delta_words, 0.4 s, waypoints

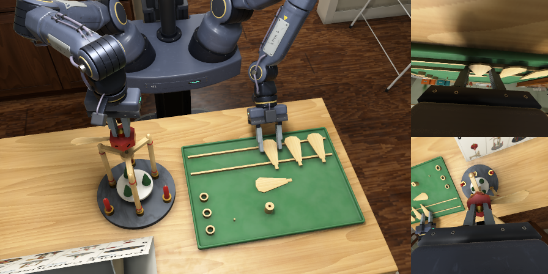R -189 785 600, 1 100 -1, -100 1 3, 17. L 201 1054 748, 12 71 -70, 99 0 17, 46. Base. Camera 1082, 0 80 60, 100 -1 0

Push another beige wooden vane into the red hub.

R right 0 close 17 L left 4 up 30 tipleft 1 close 10
